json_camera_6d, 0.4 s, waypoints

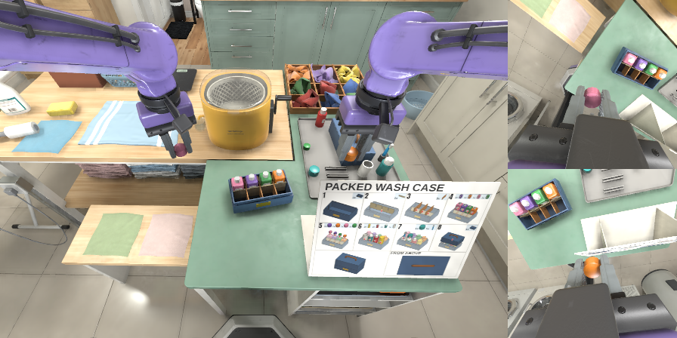R 202 -35 478, 0 62 79, 100 0 -1, 26. L -168 -47 519, 0 62 79, 90 -33 27, 26. Base. Head 0 52. Camera 706, 0 -62 -79
{"right": {"position": [0.202, -0.035, 0.478], "rotation": [0.007, -0.787, 0.617, 1.000, 0.003, -0.007], "gripper": 0.026}, "left": {"position": [-0.168, -0.047, 0.519], "rotation": [-0.428, -0.713, 0.555, 0.904, -0.335, 0.267], "gripper": 0.026}, "base": [0.000, 0.000, 0.000], "head": [0.000, 0.907]}

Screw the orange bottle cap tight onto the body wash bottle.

{"right": {"position": [0.202, -0.035, 0.478], "rotation": [0.007, -0.787, 0.617, 1.000, 0.004, -0.006], "gripper": 0.000}, "left": {"position": [-0.111, -0.057, 0.567], "rotation": [-0.813, -0.460, 0.358, 0.583, -0.639, 0.502], "gripper": 0.000}, "base": [0.000, 0.000, 0.000], "head": [0.002, 0.908]}
